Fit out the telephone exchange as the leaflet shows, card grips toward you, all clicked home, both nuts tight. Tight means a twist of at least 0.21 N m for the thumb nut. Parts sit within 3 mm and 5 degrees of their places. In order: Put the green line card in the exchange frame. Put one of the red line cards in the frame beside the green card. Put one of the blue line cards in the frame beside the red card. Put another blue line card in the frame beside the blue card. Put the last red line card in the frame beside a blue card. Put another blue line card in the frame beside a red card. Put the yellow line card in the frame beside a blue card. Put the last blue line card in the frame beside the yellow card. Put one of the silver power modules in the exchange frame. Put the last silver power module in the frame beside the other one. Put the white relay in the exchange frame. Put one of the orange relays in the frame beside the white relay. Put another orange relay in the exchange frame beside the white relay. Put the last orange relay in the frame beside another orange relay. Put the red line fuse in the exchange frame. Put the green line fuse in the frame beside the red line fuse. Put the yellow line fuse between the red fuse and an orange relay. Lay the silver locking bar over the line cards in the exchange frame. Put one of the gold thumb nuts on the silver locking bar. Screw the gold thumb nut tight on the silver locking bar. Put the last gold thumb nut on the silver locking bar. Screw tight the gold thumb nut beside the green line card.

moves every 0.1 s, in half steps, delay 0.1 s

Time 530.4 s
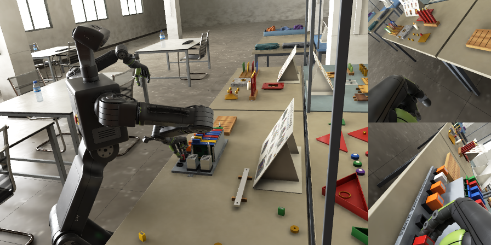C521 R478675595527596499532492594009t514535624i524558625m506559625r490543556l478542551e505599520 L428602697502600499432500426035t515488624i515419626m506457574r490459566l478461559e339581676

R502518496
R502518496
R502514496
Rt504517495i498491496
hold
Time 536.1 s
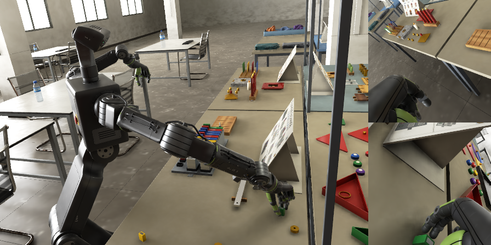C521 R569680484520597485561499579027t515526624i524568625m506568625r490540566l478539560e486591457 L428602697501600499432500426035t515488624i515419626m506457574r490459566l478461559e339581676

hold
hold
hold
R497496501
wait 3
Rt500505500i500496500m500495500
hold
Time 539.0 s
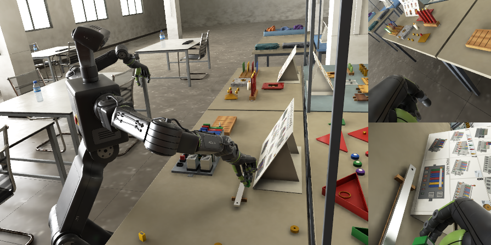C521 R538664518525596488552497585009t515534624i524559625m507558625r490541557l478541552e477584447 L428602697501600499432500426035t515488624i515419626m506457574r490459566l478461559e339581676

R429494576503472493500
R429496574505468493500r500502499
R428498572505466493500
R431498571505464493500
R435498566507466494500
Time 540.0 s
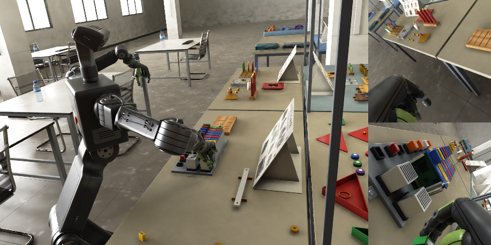C521 R510663548535593508508488599009t515534624i524559625m507558625r490543556l478542551e483587453 L428602697501600499432500426035t515488624i515419626m506457574r490459566l478461559e339581676

hold
hold
hold
R502500496
hold
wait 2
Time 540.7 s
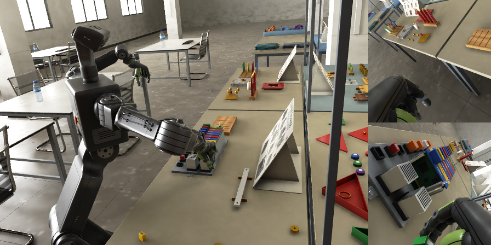C521 R511663548535593508509488599009t515534624i524559625m507558625r490543556l478542551e483587453 L428602697501600499432500426035t515488624i515419626m506457574r490459566l478461559e339581676

B500501497
B500503489
B500506477
B501510465
B501513455
B501515447
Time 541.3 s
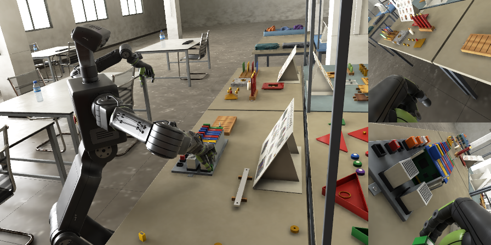C521 R508663539535593505519488598009t515534624i524559625m507558625r490543556l478542551e471587448 L441602696501600499425500434035t515488624i515419626m506457574r490459566l478461559e350581685

B501517439
B502519432
B502521427
B502522424
B502522423
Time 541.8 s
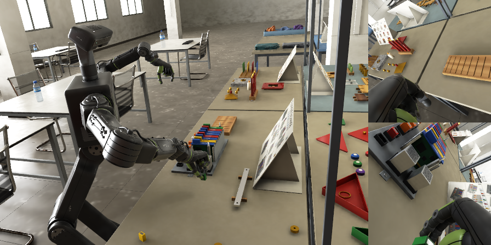C521 R499663523536593496541488591009t515534624i524559625m507558625r490543556l478542551e438587442 L469602691501600498412500453035t515488624i515419626m506457574r490459566l478461559e382581702

B503521423
B503520425
B502520429
B501519435
B501516442
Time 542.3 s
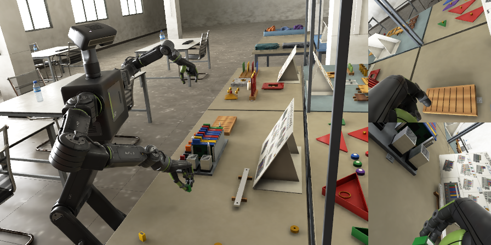C521 R482663506533593487564488576009t515534624i524559625m507558625r490543556l478542551e402587445 L502602675500600498402500479035t515488624i515419626m506457574r490459566l478461559e420581710

B501514450
B501511460
B501508470
B500505481
hold
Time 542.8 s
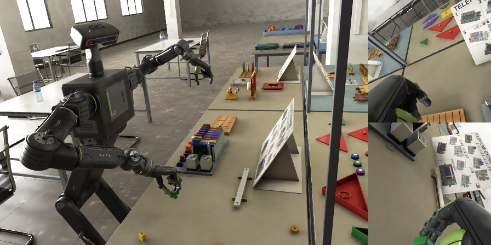C521 R471663498531593481575488565009t515534624i524559625m507558625r490543556l478542551e384587450 L517602663500600498400500495035t515488624i515419626m506457574r490459566l478461559e439581710

hold
hold
hold
hold
hold
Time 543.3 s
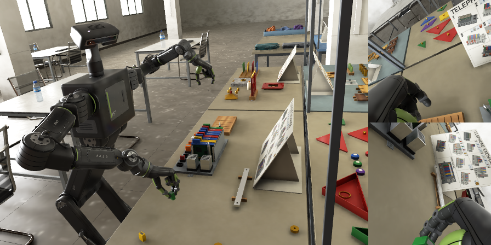C521 R471663498530593481576488564009t515534624i524559625m507558625r490543556l478542551e384587450 L517602662500600498400500496035t515488624i515419626m506457574r490459566l478461559e439581710

R499498523501496498500
R499500548501492498500
R500502572499486497500t501517494i499492497m499490496
R502502588500482496500
R503502597500482494500
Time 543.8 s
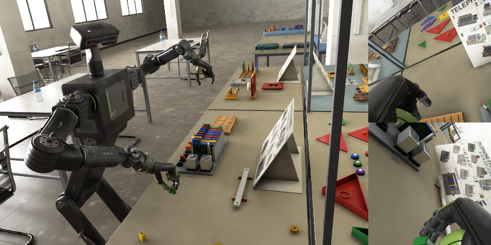C521 R471664513534593484569487571009t515534624i524559625m507558626r490543556l478542551e393591451 L517602662500600498400500496035t515488624i515419626m506457574r490459566l478461559e439581710

R502502598500482494500
R501502600502480494500e576530521
R504502599502480494500e580530527
R503502601502480496500
R503502601502480496500
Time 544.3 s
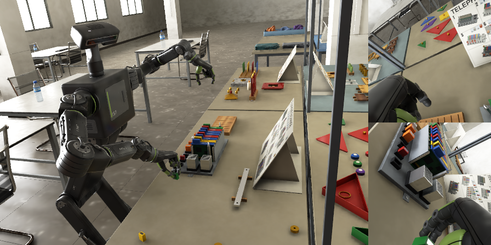C521 R473665544541591493553483583009t515534624i524558625m507558626r490543556l478542551e413600457 L518602662500600498400500496035t515488624i515419626m506457574r490459566l478461559e439581710

R502502598500480494500
R502502598502480494500
R500502598502482494500e572530556
R500502598502482494500
R501502596502480494500
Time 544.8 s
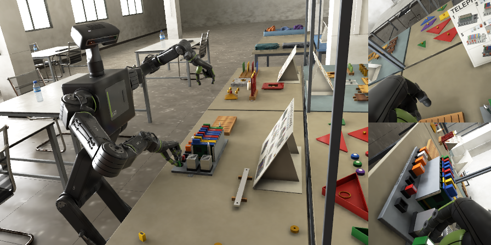C521 R474666569545589501538480590009t515534624i524558625m507558626r490543556l478542551e433610472 L518602663500600498400500496035t515488624i515419626m506457574r490459566l478461559e439581710

R500504587503482497500
R500514563503488497500
R497522538502492496500
R496516516
R497504503
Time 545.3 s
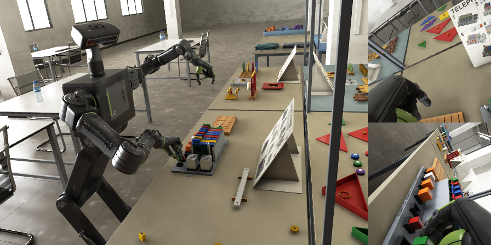C521 R474670584547588507528478594009t515534624i524558625m507558626r490543556l478542551e440616483 L518602663500600498400500496035t515488624i515419626m506457574r490459566l478461559e439581710

hold
R498498499502500501500
hold
hold
R497508497502496494500
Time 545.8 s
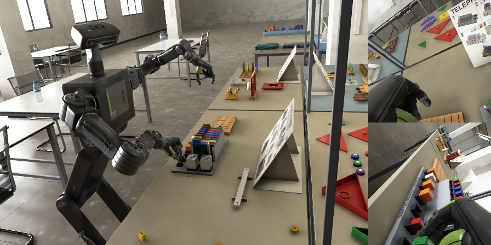C521 R474670584547588508527477593009t515534624i524558625m507558626r490543556l478542551e440617483 L518602663500600498400500496035t515488624i515419626m506457574r490459566l478461559e439581710

R495516496505492493500
R495518496504494495500
R494514498
R491508496
R487502495497500501500e503494497
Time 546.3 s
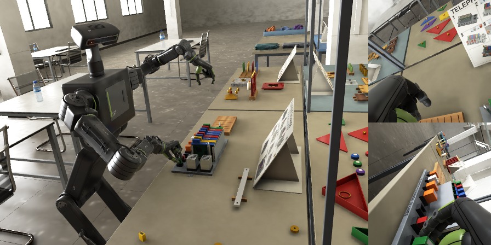C521 R473674584549586512523474594009t515534624i524558625m507558626r490543556l478542551e436620482 L518602662500600498400500496035t515488624i515419626m506457574r490459566l478461559e439581710

R494500498490500513500
R504500502483500525500
R508502506480500531500
R510502507479502530500
R507508503485502520500
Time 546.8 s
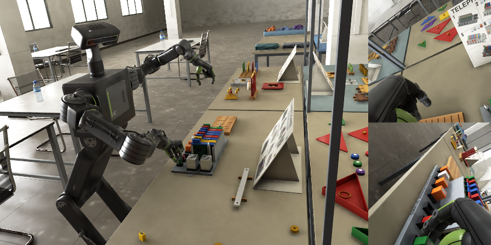C521 R474675585531595498527493596009t515534624i524559625m507558625r490543556l478542551e450606490 L518602663500600498400500496035t515488624i515419626m506457574r490459566l478461559e439581710

R502514501495500507500
R499518497i499494498m499490495
R499518497
R499514497
hold
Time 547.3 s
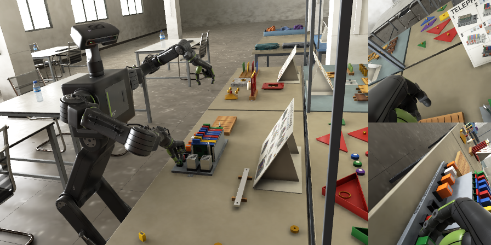C521 R475677585528596497527496596009t514534624i524558625m507557625r490543556l478542551e451605492 L517602662500600498400500496035t515488624i515419626m506457574r490459566l478461559e440581710

hold
R499508497t502509497i499497499m499495498
R499506497t500501500i500501500m500500501
R499502497t500498500i500502500m500502500
R499496497t500496500i500504500m500504500
R499482497t500495500i500507500m500508499r500499502l500499501
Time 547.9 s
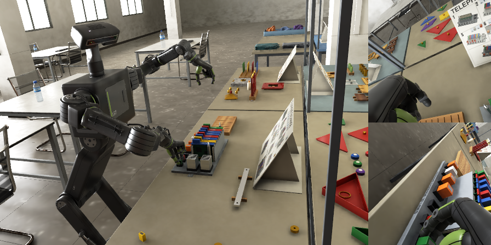C521 R475677585528596496527496596013t514532624i524560625m507559625r490543556l478542551e452605492 L518602663500600498400500496035t515488624i515419626m506457574r490459566l478461559e439581710

R499466497t501496500i500507501m500507500r500497503l501497503
R500448494500506500500i500504500r500498506l501498505e508462492
R504438484500514500500i500501500r500499504e505458489
R517444464500530500500l500500502
R525458446500548500500r500500502l500500502
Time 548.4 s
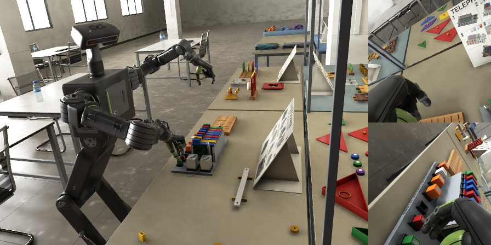C521 R476665582527596494535496594024t515527624i524567625m507567625r490541561l479539556e452597488 L518602663500600498400500496035t515488624i515419626m506457574r490459566l478461559e439581710

R531466437500556500500
R534468436500556500500r500500502
R528472438500556500500r500500502l500500502e492494488
R522476438500558500500r500500502
R511480437498556499500r500500502
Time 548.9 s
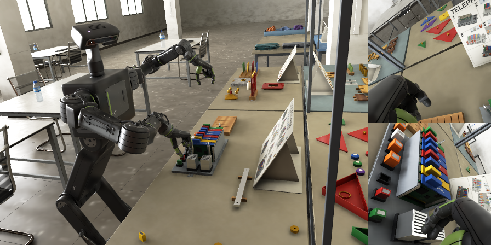C521 R485656563519596481580496559024t515527624i524567625m507567625r490540565l478539559e447597482 L518602662500600498400500496035t515488624i515419626m506457574r490459566l478461559e439581710

R503486436497556501500l501500501
R497490436499556502500
R488494436500556500500e493508495
R482498436500558500500e494508498
R477502436497558501500
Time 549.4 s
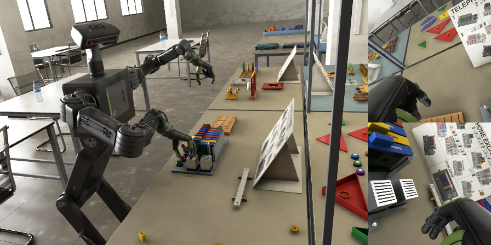C521 R484654547508596474599496515024t515527624i524566625m507567625r490540566l479539560e445600479 L518602662500600498400500496035t515488624i515419626m506457574r490459566l478461559e439581710

R471506436499556502500
R467508434499556502500
R465508433499556502500e488504488
R464508435499556502500e497476488
R465508433500556500500e498460488
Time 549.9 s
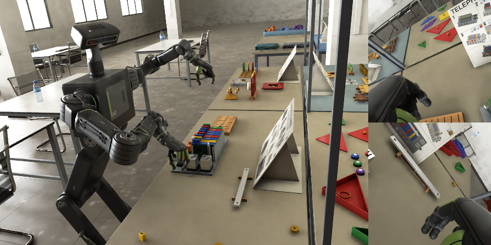C521 R476656529492596475593498462024t515527624i524567625m507567625r490540566l479539560e441601476 L517602662500600498400500496035t515488624i515419626m506457574r490459566l478461559e439581710

R465508433500556500500e497458488
R465508433499556502500e494458484
R464508435499558502500e492458483
R464506435500558500500e488454482
R463508432500556500500e484448480
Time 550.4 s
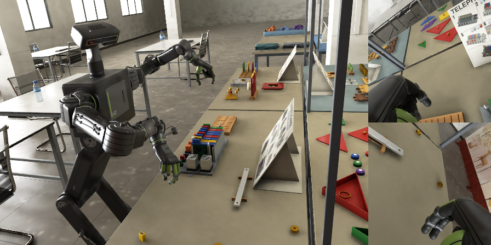C521 R465659510480597484555498417024t515527624i524566625m507567625r490540566l479539560e438589470 L518602662500600498400500496035t515488624i515419626m506457574r490459566l478461559e439581710

R463508432502556501500e480452481
R463506434502558501500e472466475
R463506434500556500500e462488471
R463508432500556500500e453502467
R462508432502556501500
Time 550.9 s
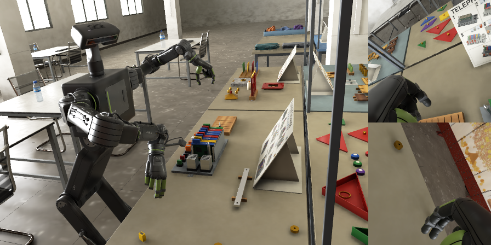C521 R457661494475597496510499401024t515527624i524566625m507567625r490540566l479539560e428582462 L518602663500600498400500496035t515488624i515419626m506457574r490459566l478461559e439581711

R462506432500556500500
R463506432500556500500
R463508434500556500500
R464508435500554500500
R465506440500550500500e453496482
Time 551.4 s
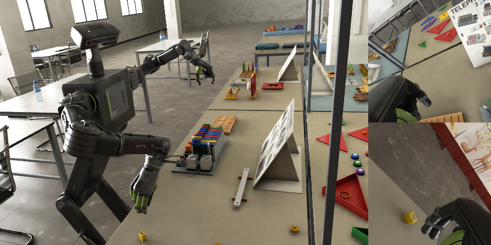C521 R447663476477597511457499410024t515527624i524567625m507567625r490540566l479539560e412585455 L517602662500600498400500496035t515488624i515419626m506457574r490459566l478461559e439581710

R471504451500542500500e463496489
R480502465500530500500
R488500482500516500500
hold
hold
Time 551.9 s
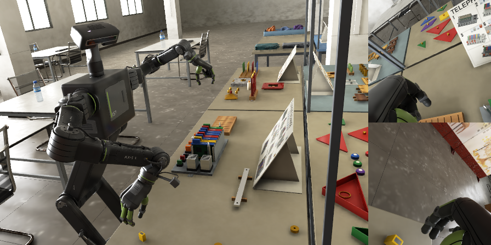C521 R442665467481597517433500426024t515527624i524567625m507567625r490540566l479539560e406584453 L517602662500600498400500496035t515488624i515419626m506457574r490459566l478461559e439581710

hold
hold
hold
R497500501
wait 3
R506514496t500498500i500501500m500501500
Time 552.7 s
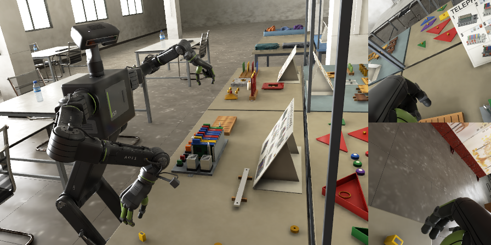C521 R442665467481597517433500426024t515527624i524567625m507567625r490540566l479539560e406584453 L518602662500600498400500496035t515488624i515419626m506457574r490459566l478461559e439581710

R513532490
R515546489500498500500
R515552491
R507548494
R499538497
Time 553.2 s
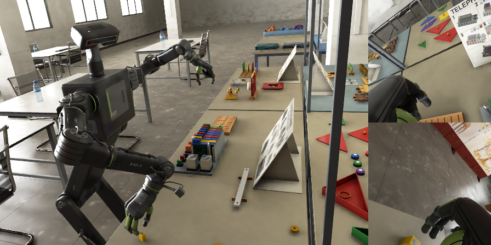C521 R446677465480597517434499425027t515525624i524567625m507568625r490540566l479539560e412590455 L518602662500600498400500496035t515488624i515419626m506457574r490459566l478461559e439581710

R497520501
hold
hold
R498498499
Rt500505500i500497500m500495500
hold
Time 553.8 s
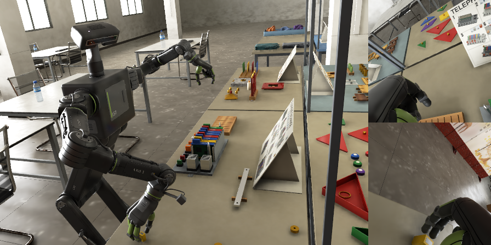C521 R446680465480597517434500425025t515526624i524567625m507567625r490540566l479539560e412591455 L517602662500600498400500496035t515488624i515419626m506457574r490459566l478461559e439581710

Ri500497500m500495500
Rt500504500i500497500m500495500
Ri500497500m500495500
Rt500503500i500497500m500495500
Rt500504500i500496500m500495500
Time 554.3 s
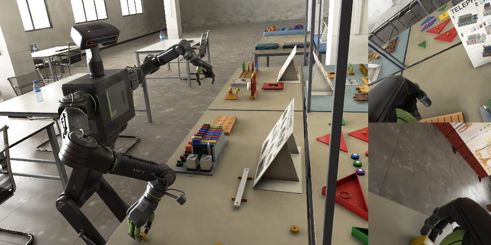C521 R446680465480597517434500425014t515532624i524562625m507559625r490540566l479539560e412591455 L517602662500600498400500496035t515488624i515419626m506457574r490459566l478461559e439581710

Rt500499500m499500500
Ri500496500
Rt501507498i499499499m500496498
R497492501t502516496i499497499m500492497r500500497l500500498
R501468507500494500500t502521493i498494498m500490496
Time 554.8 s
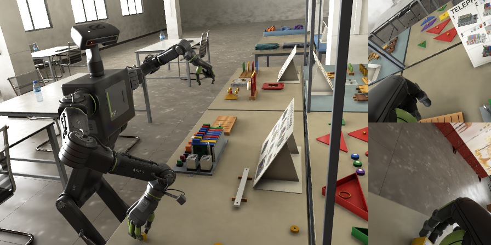C521 R445679465480597517434500425011t515533624i524559625m506557625r490540566l479539559e412591455 L517602662500600498400500496035t515488624i515419626m506457574r490459566l478461559e439581710

R505448515500486500500t502518494r500500497l501500497
R512456533499468502500t501517494i498491497m499489495r500500497e519478506
R518476549498452506500l501501497e541486515
R523486558498444506500i499492497r500500497e545490517
R523488560498442504500
